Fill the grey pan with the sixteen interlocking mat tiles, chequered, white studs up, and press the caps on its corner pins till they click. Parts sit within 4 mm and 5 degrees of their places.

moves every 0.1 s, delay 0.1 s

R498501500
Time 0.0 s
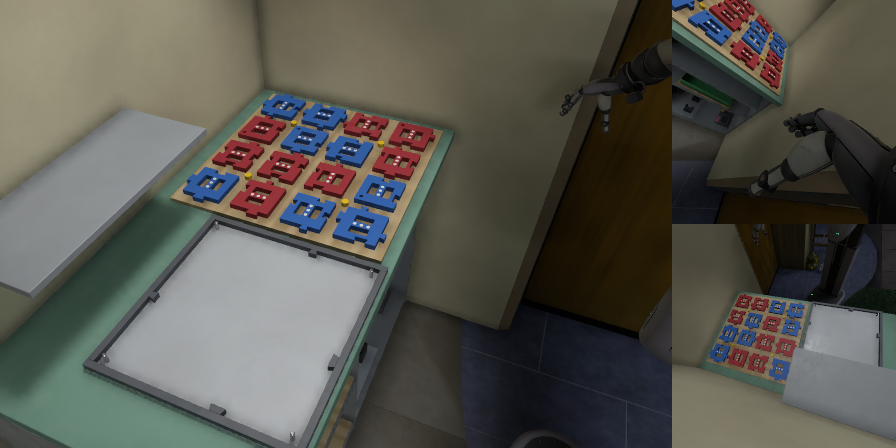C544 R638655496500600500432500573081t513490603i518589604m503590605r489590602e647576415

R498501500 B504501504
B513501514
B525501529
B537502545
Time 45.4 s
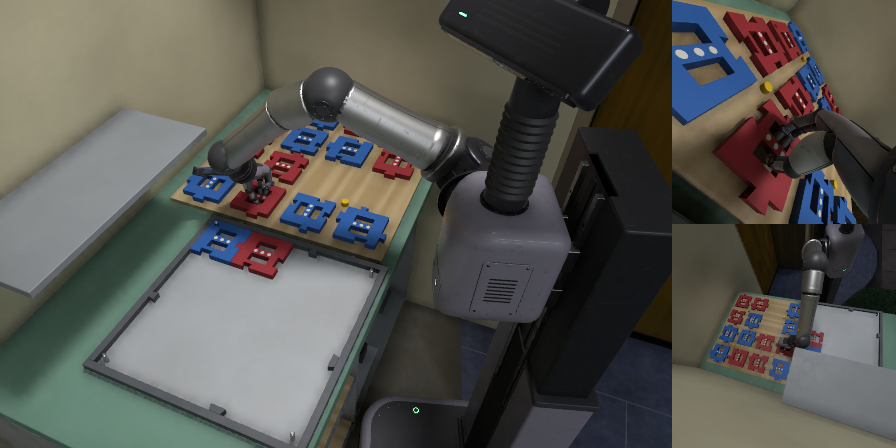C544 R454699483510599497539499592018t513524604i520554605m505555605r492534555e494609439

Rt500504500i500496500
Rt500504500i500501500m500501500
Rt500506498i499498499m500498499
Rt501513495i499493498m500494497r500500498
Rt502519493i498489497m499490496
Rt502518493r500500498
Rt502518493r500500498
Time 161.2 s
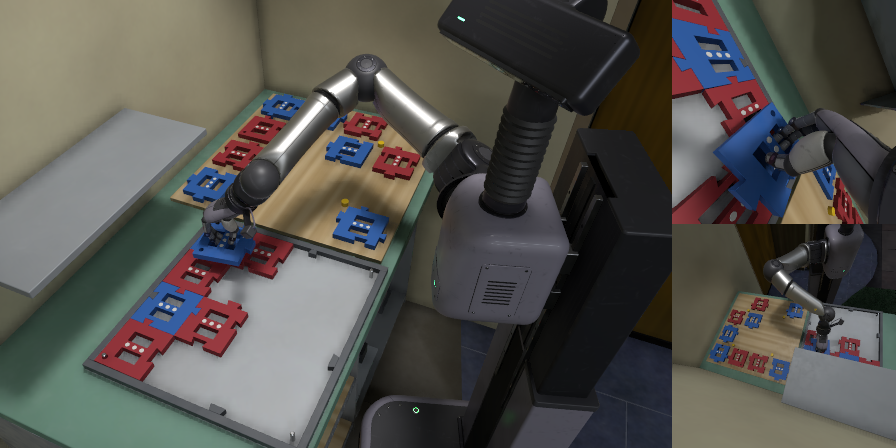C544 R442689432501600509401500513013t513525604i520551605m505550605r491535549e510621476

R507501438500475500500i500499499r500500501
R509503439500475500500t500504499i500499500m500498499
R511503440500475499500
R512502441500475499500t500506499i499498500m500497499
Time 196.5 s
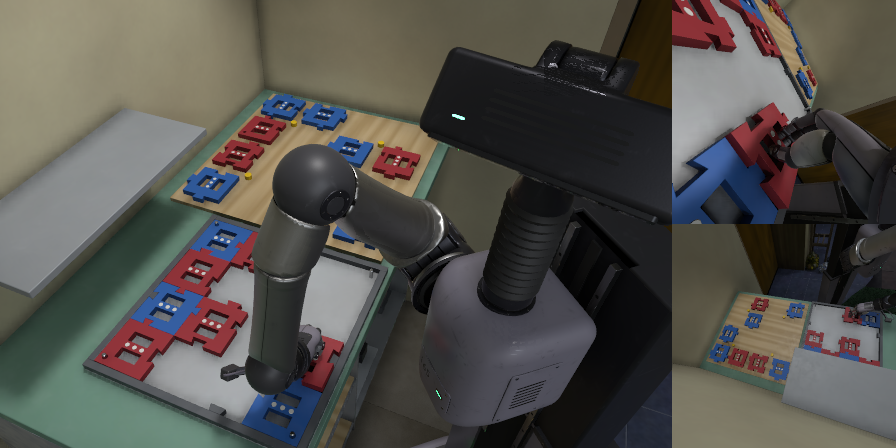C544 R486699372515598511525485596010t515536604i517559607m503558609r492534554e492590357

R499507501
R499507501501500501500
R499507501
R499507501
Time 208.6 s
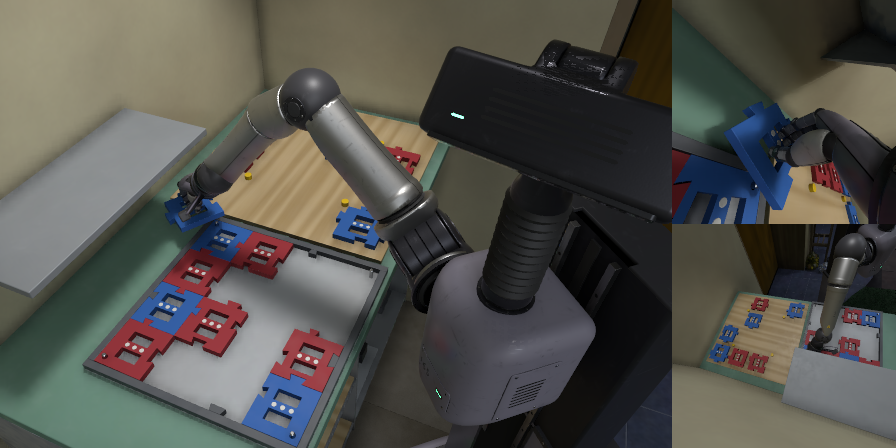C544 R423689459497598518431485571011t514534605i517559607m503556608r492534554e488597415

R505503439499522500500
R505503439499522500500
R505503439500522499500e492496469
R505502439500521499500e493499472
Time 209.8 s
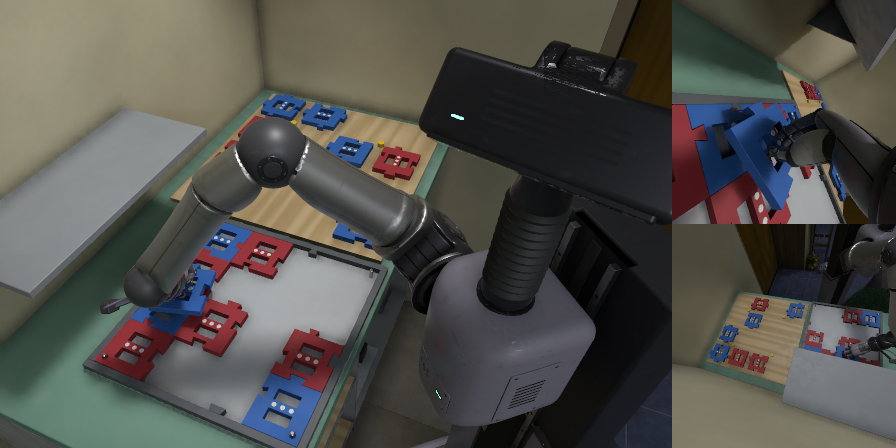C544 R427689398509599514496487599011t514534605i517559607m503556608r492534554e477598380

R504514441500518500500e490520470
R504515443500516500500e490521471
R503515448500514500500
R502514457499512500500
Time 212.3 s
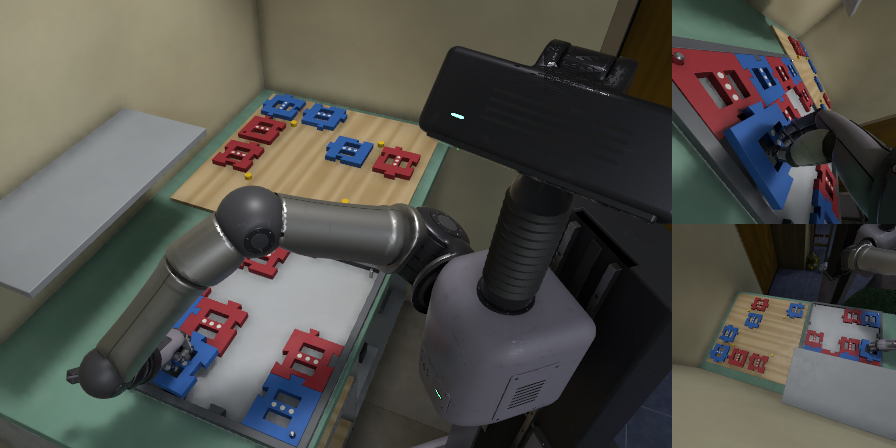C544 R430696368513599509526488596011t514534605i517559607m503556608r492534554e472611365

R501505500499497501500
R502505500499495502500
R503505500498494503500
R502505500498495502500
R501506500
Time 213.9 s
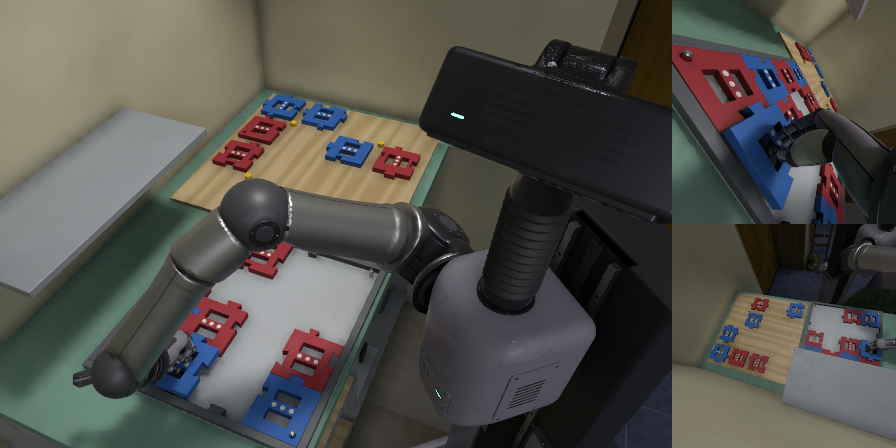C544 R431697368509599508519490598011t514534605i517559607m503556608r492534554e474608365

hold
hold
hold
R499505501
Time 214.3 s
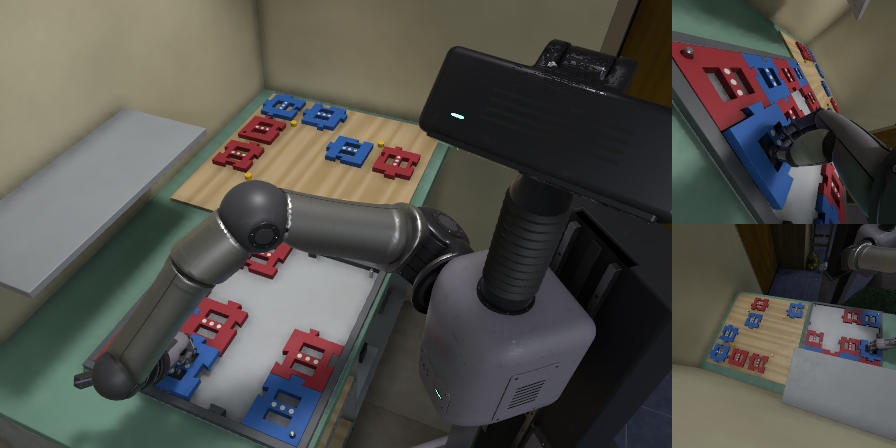C544 R431698368509599508519490598011t514534605i517559607m503556608r492534554e474608365

hold
hold
R499506501
R499507501
R498508501
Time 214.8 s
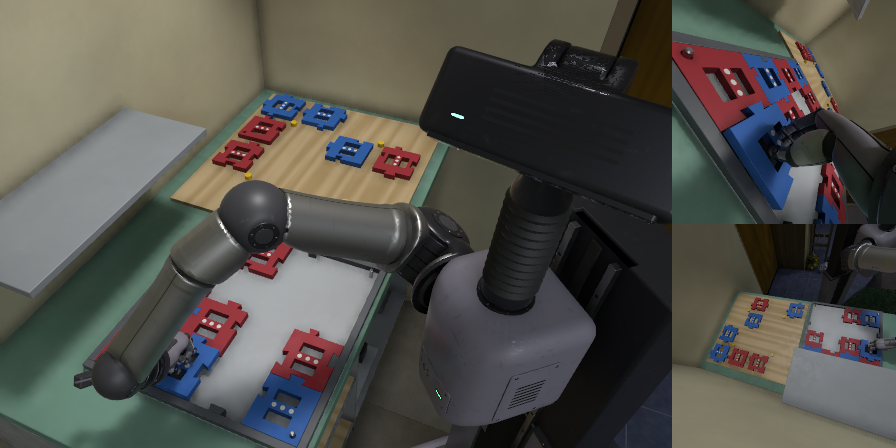C544 R431698368509599508519490598011t514534605i517559607m503556608r492534554e474608365

hold
hold
hold
R500507500
R500508500501500500500
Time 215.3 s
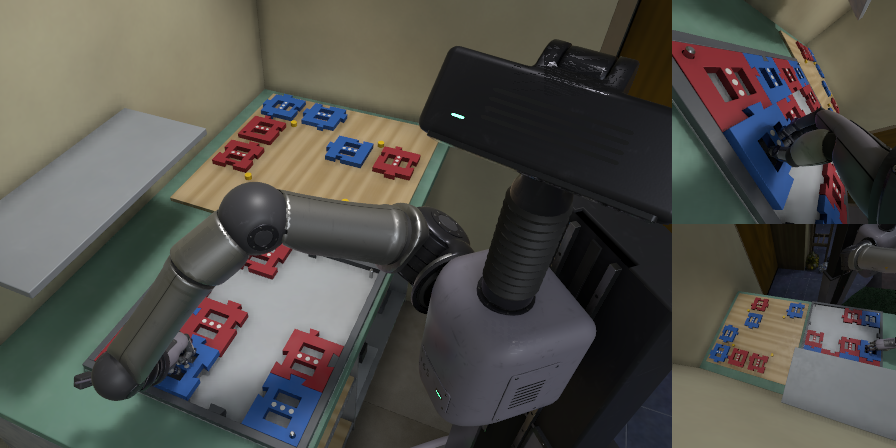C544 R431699368509599508519490598010t514534605i517559607m503556608r492534554e473609365

R500510499
R499510499502500500500
R500510499
R500510500
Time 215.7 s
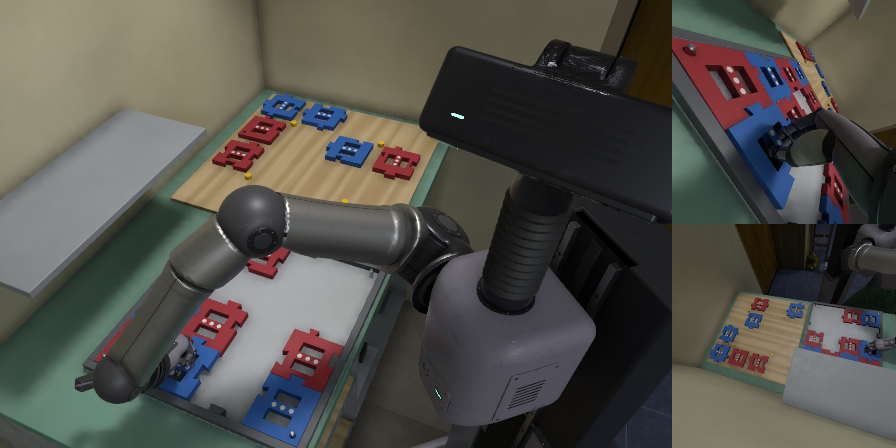C544 R431700368509599510519489598010t514535605i517559607m503556608r492534554e473610364

R500511500
R499511499
hold
hold
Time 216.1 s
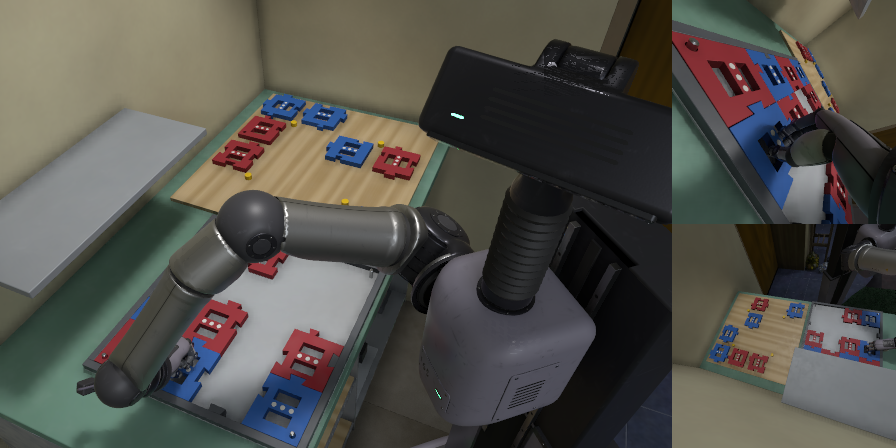C544 R431701368509599510519488597010t514535605i517559607m503556608r492534554e473611363

R499507500
Re499501503
hold
hold
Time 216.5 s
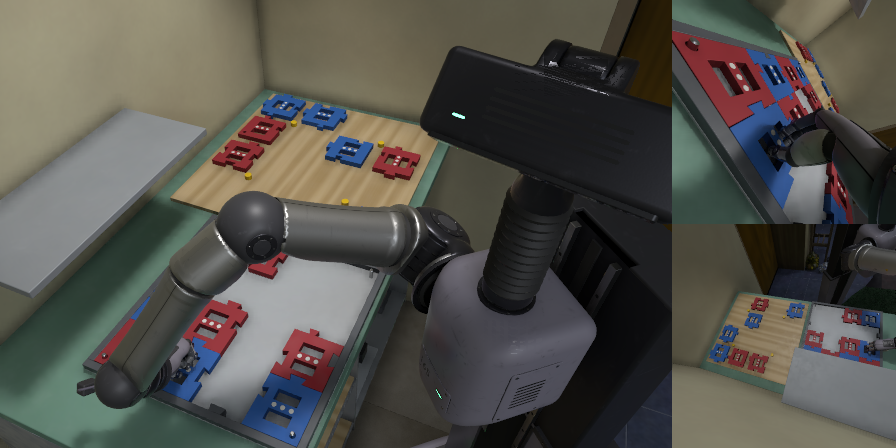C544 R431701368509599510519488597010t514535605i517559607m503556608r492534554e472611364

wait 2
Rt497494501i500502500m500502500
Rt497491502i500503500m500503500
Rt497489502i500503500m500503500
hold
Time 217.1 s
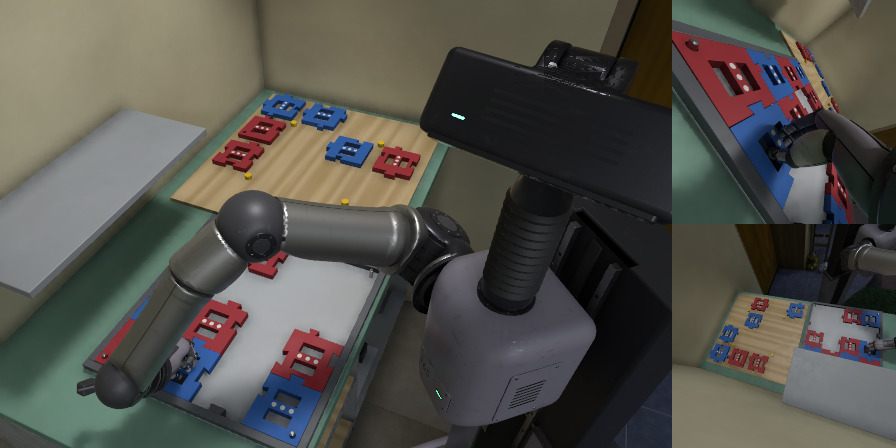C544 R431702368509599510519488597016t513532605i517561607m503559608r492534554e472611364

Ri500499500m500499500
Rt499494501i500498500m500498500
Rt500496501
Rt501499500
Rt502501500
Rt503503499
Rt503504499i500499500m500499500
Rt503504498i500498500m500498500
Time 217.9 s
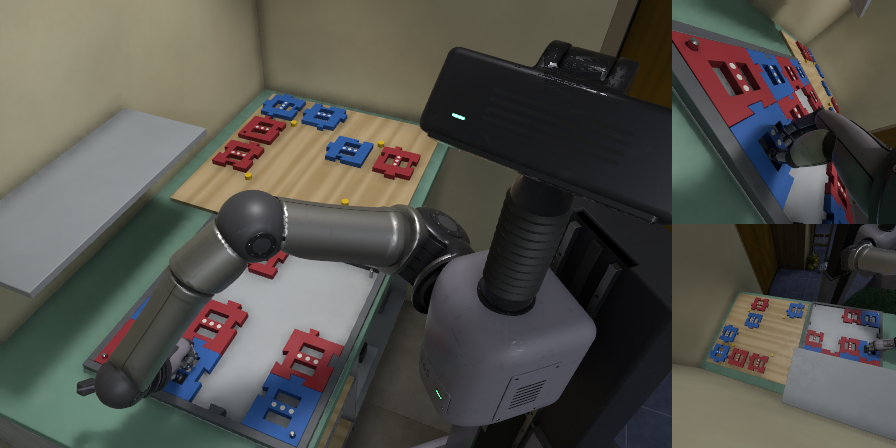C544 R431702368509599510519488597014t515533605i517561607m503558608r492534554e472611364

Rt503504499i500497500
Rt502502499i500496499m500497499
Ri500496499m500497499
Rt502493501i500505499
Rt501487502
Rt501481502i501505499m500498500
R499507499t499478502i500501499m500499501
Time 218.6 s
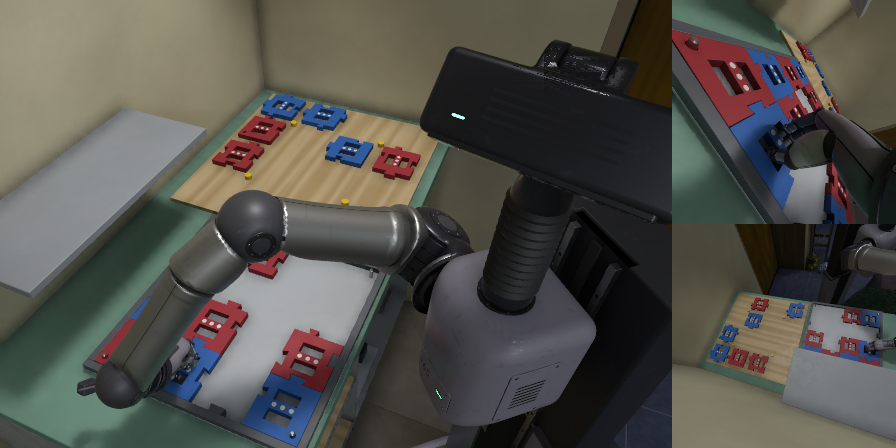C544 R431702368509599510519488597019t516529605i517564606m503557608r492534554e472611364

Rt499479502i500498499m500500501
R499507498500499499500m500501500
R499508497i500498500
Rt500482501
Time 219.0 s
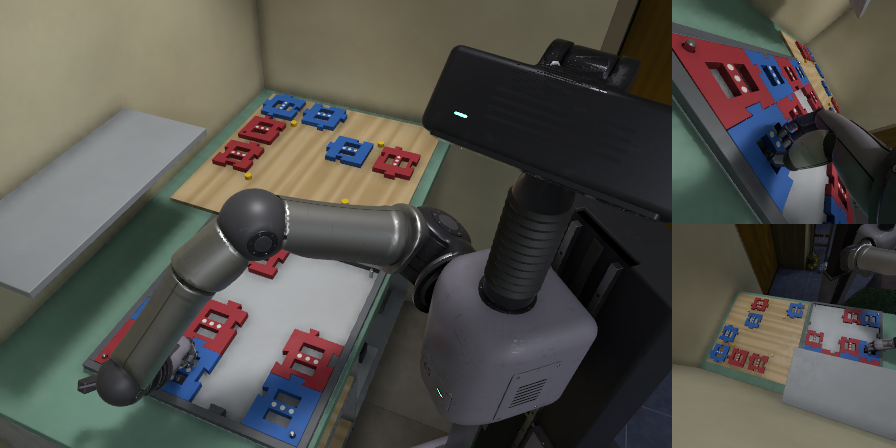C544 R431701368508599510519488597021t516526606i518563605m503557608r492534554e472611364

Rt501483501m500501500
Rt502484500
Rt502485500
R499508498t502487500
Rt502488500
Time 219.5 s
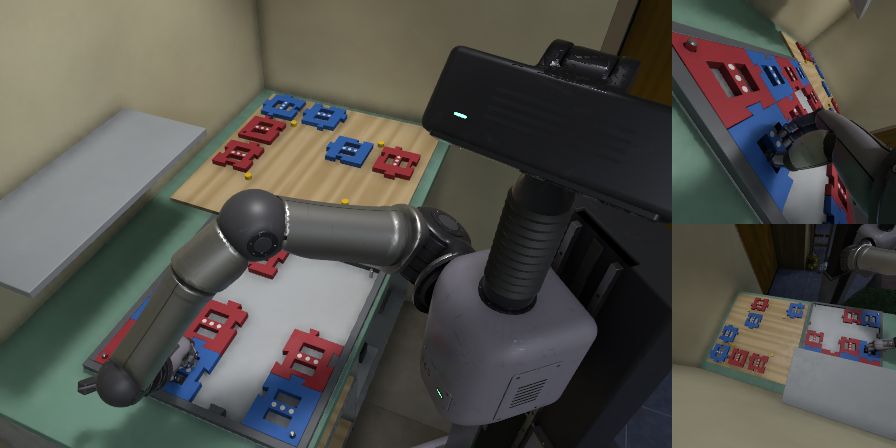C544 R431701368508599510519488598021t517526605i518562605m503558608r492534554e472611364

Rt502489501
Rt503490502
Re502500493
Re506500482
R499507498e511500472
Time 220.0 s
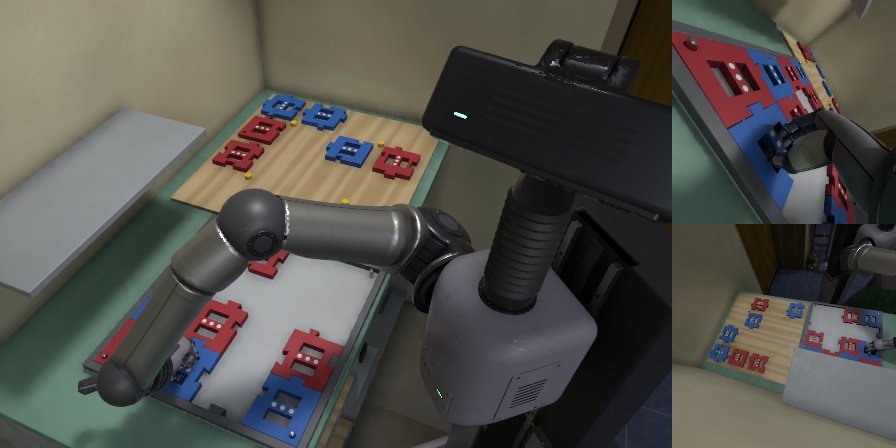C544 R431702368508599510519489598020t517527605i518562605m503558608r492534554e473611363

Re514502465
Rt502489502e515504465
R498505498
R498503498
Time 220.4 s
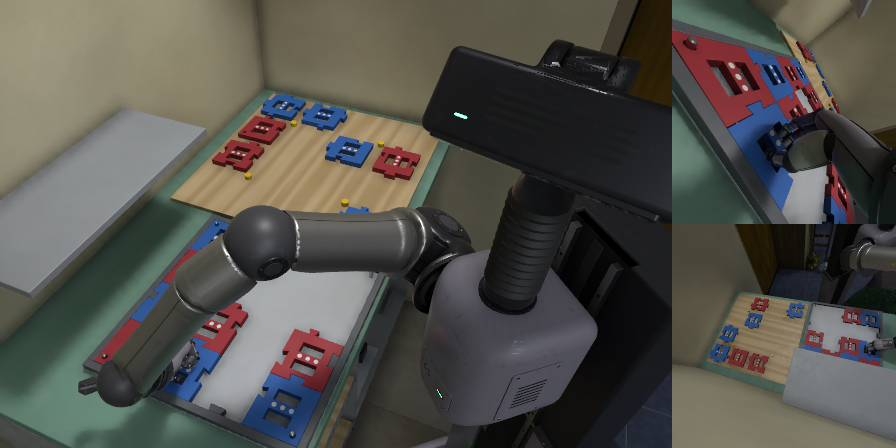C544 R431702368508599510519489598020t517528605i518562605m503558608r492534554e477611353

R498499499
R498495499
R498492499
R498490499
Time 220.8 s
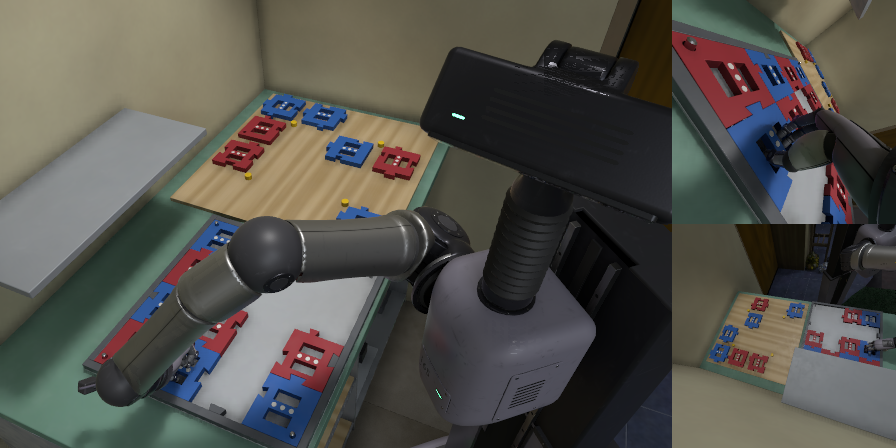C544 R431701368509599510519488598023t518525606i518562605m503558608r492534554e478611352

R500491506500499500500
R501492516500497500500t501492501
R503493529500494500500
R503495540500491500500t500497500m500501499
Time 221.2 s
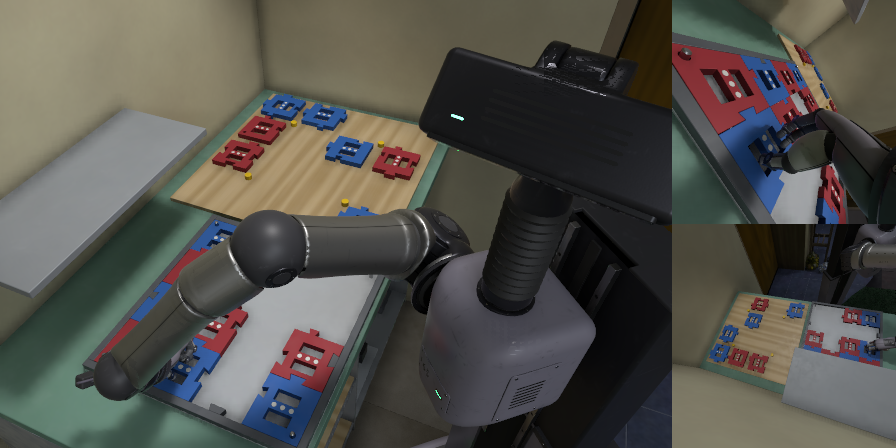C544 R431696371508599510517488598031t519517607i518562605m503558608r492534554e480606353

R505497550501489500500m501503498
R506497556501488499500t500499500
R508499561501488499500m500502498
R510500562500487499500m500501499
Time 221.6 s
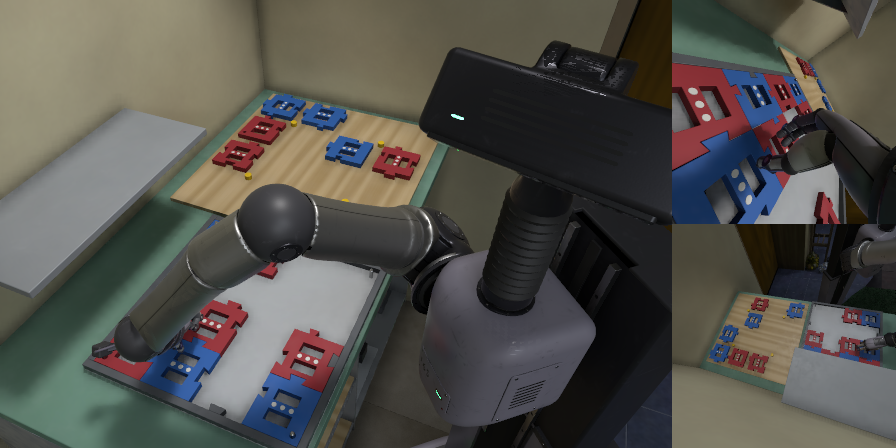C544 R433693387507599512505488599034t519515607i518562605m503560606r492534554e482600358

R512502562500487500500
R513502561500487500500e504486518
R515503560501487500500e503489517
R516503560501487499500e501493515
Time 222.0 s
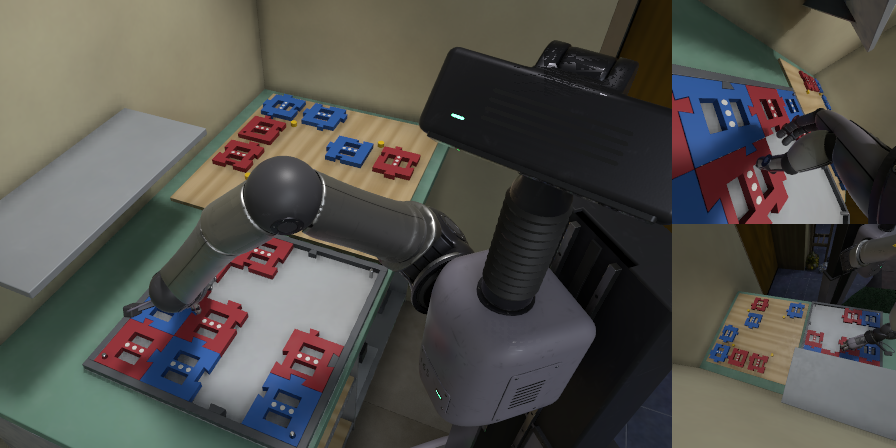C544 R437692407506599513490488599035t519514607i518562605m503561605r492534554e483595364

R518504560501487499500e499498510
R520505560501487500500e495503504
R522504559501487500500e492510497
R523503558501487500500e486523487
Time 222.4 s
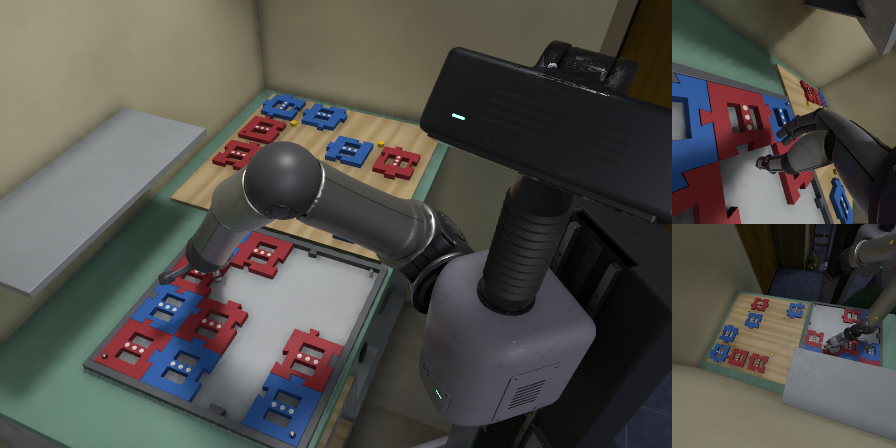C544 R443693427504599514476487596035t519514607i518562605m503561605r492534554e482596366

R525502557500487499500e478541478
R526500556500488499500e473555479
R528499554500487500500e471559491
R529499552501486501500e472554510
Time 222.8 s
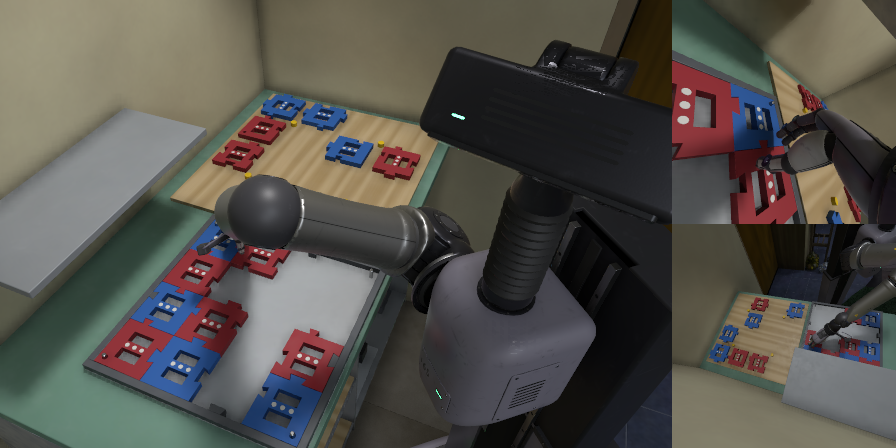C544 R451693445503599515463488592035t519514607i518562605m503561605r492534554e473612361

R531501554501486501500e474546529
R533502555502486501500
R535502555502486500500
R536500552502486500500
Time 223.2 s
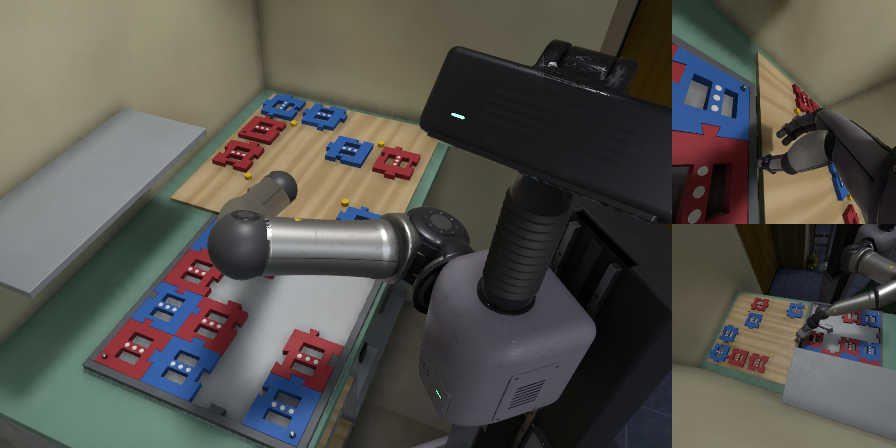C544 R462693463500599515449487585035t519514607i518562605m503561605r492534554e465626373

R539500550501486500500
R542501549501486500500e502512571
R544502547501487500500e508512572
R545502545501487500500e514512570
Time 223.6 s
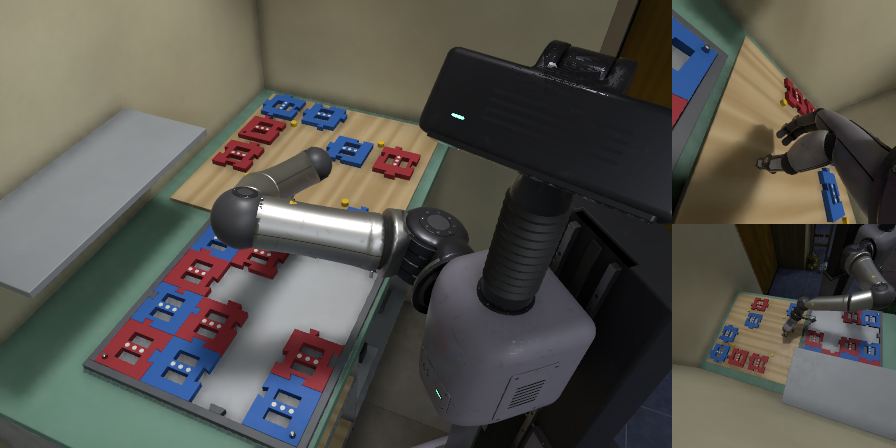C544 R473693477498599516437486577035t519514607i518562605m503561605r492534554e464629389

R546502543501487500500e520511569
R547502541500486501500
R549502539500486501500
R550502536500486500500
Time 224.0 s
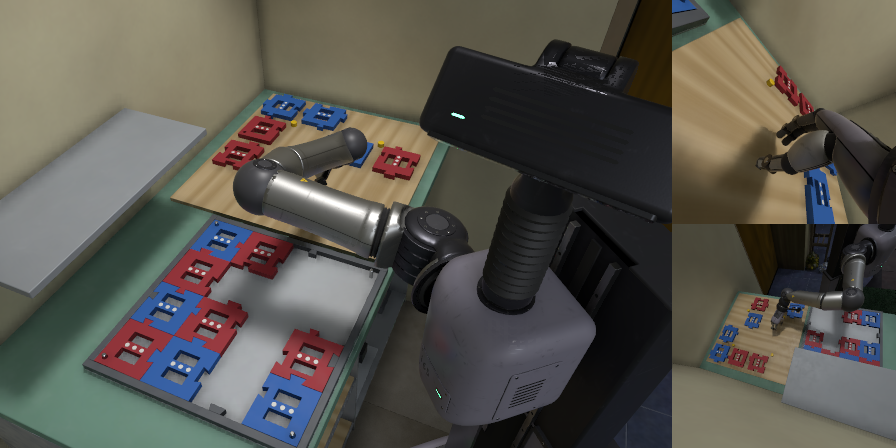C544 R489693494495599516425486565035t519514607i518562605m503561605r492534554e472634418

R552500534501486500500
R553500533501486500500
R556500531501486500500
R557501530501486500500
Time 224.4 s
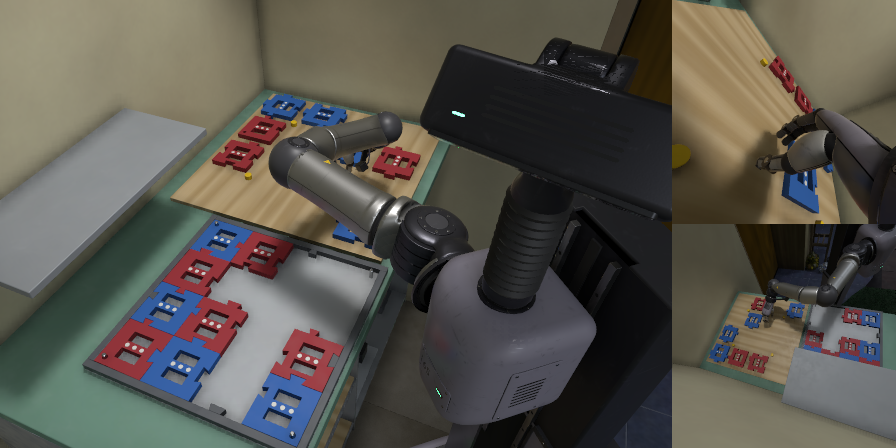C544 R506693505492598516416485552035t519514607i518562605m503561605r492534554e487637436

R558503527501486500500
R558504525501486500500
R555505521501487500500
R551505518501488501500
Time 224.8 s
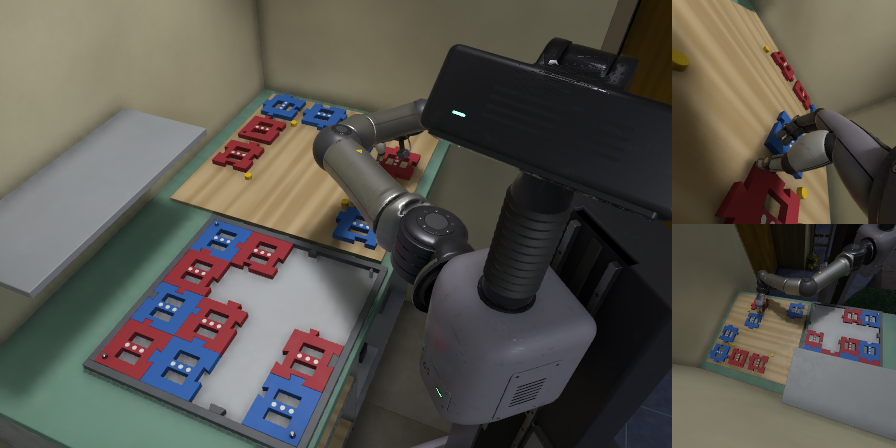C544 R525694515490598515409485538035t519514607i518562605m503561605r492534554e507640448

R543506512501490501500
R535505508501492500500
R523505503501495500500
R512504501
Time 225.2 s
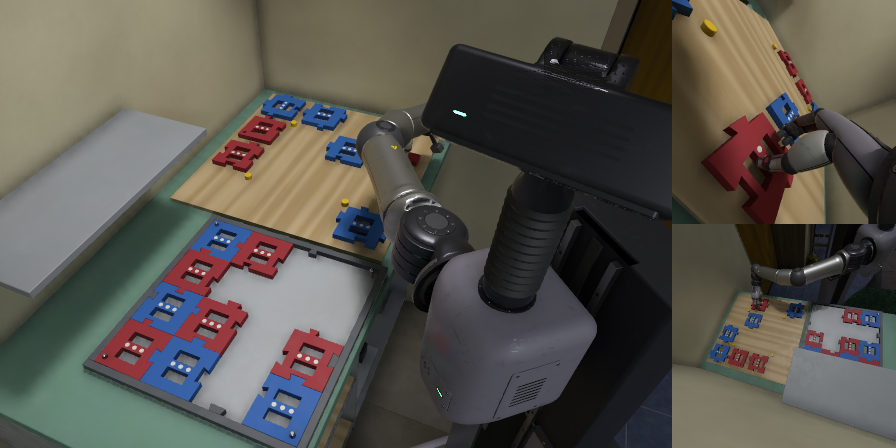C544 R538695519488598514405484528035t519514607i518562605m503561605r492534554e521642452

R504504499500499500500t500498500
R502504499t499494501
R501504499t499492501
hold
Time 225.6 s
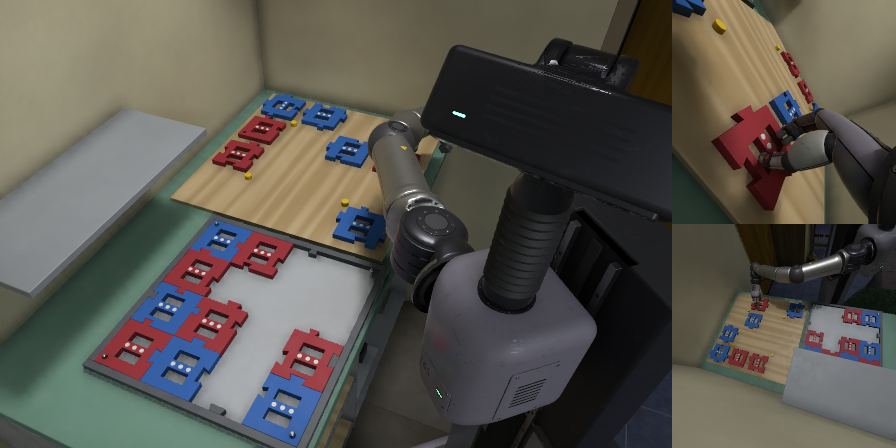C544 R541696519487598514405484525029t520520607i518562605m503561605r492534554e525643453

hold
Rt497499500i500499500m500499500
Rt491507498
Rt490508498
Rt492510497
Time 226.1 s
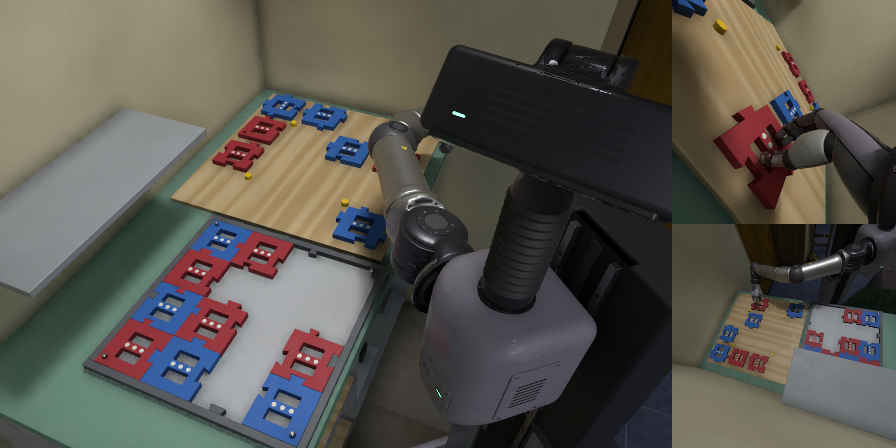C544 R542696519488598514405484525024t514524606i518561605m503560605r492534554e526643453

Rt497509498
Rt499505499
Rt499501500
hold
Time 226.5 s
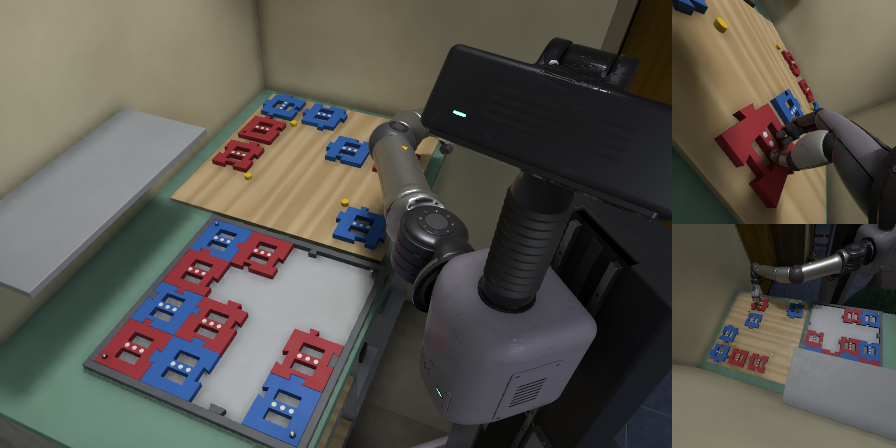C544 R541697519487598514405484525015t509533604i518561605m503560605r492534554e526643453

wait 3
R499499498
R499497498
R499496498
R499497498
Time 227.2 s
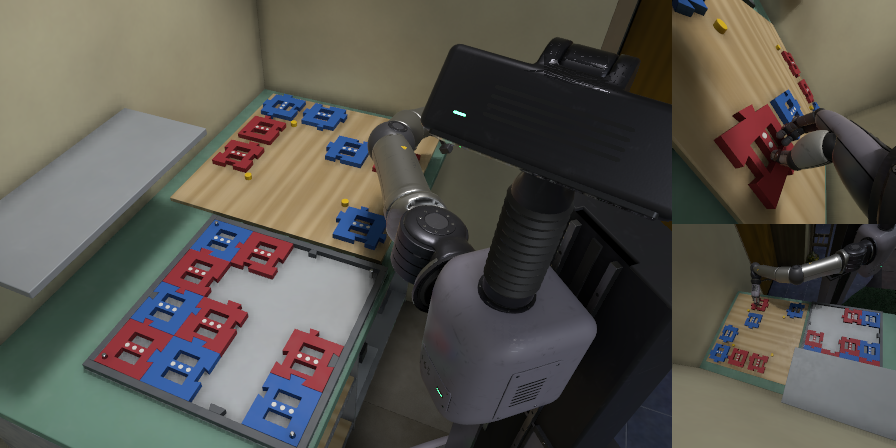C544 R541696519487598514405484525015t508533604i518561605m503560605r492534554e525643453

hold
hold
hold
R499504497499504500500
R498507495498507500500
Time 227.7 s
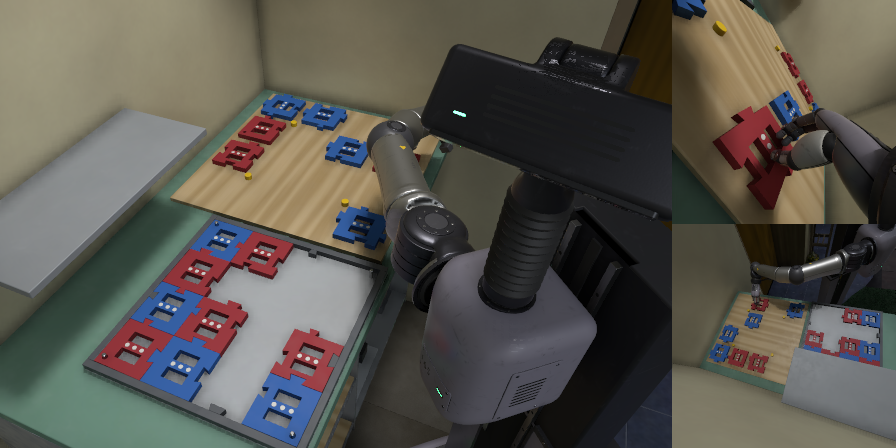C544 R541695519487598514405484525015t508533604i518561605m503560605r492534554e524643453

R498510495498507500500
R499511497
R499510499
R500509499
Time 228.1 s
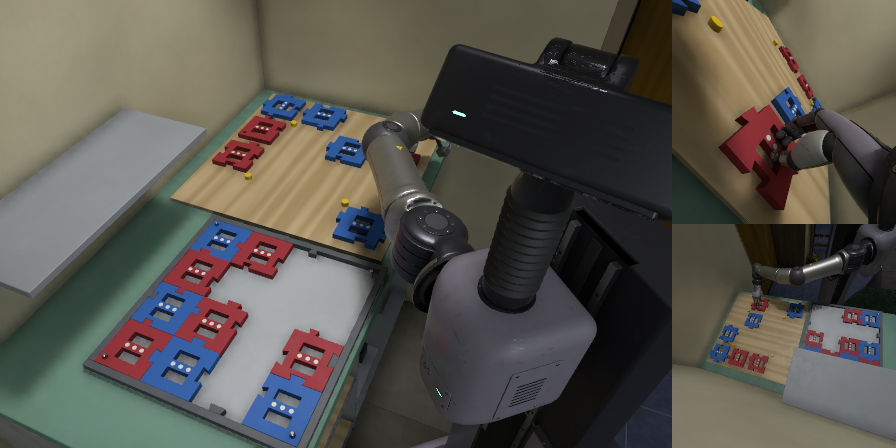C544 R541698518488598513407485532015t508533604i518561605m503560605r492534554e523643452

R499506499t501500499
R499504499t502500499
hold
Rt503502499
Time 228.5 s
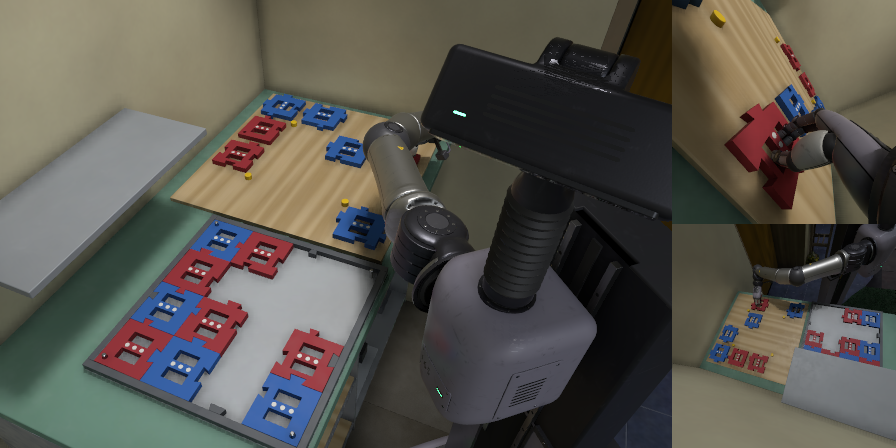C544 R541700518488599513407485532016t509532603i518561605m503560605r492534554e523643453

Rt504504498
Rt504506498
Rt501500501i500493500m500493500
Rt503509499
Rm500493500
Rt505509498i500492500m500492499
